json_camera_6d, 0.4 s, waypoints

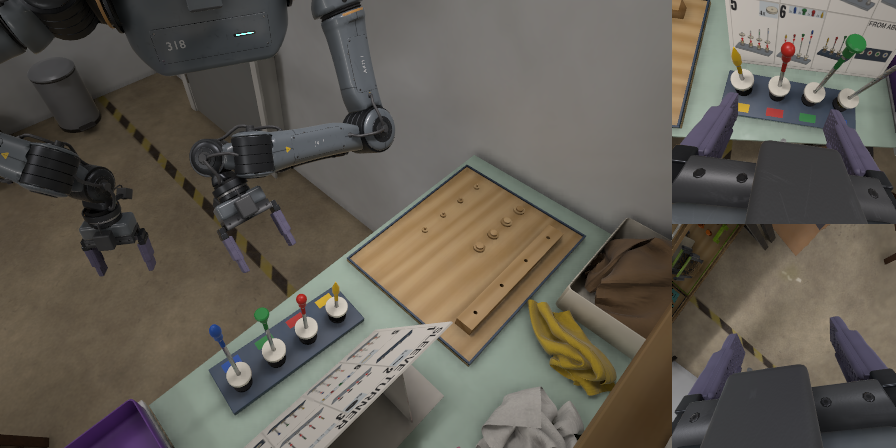R -457 91 929, 5 81 59, -99 11 -6, 94. L -134 56 829, 47 87 10, -80 48 -37, 94. Base. Camera 1632, -2 -64 -77
{"right": {"position": [-0.457, 0.091, 0.929], "rotation": [0.115, 0.577, -0.808, -0.992, 0.110, -0.062], "gripper": 0.094}, "left": {"position": [-0.134, 0.056, 0.829], "rotation": [0.376, -0.096, -0.922, -0.796, 0.476, -0.374], "gripper": 0.094}, "base": [0.000, 0.000, 0.000]}

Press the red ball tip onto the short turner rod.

{"done": true}
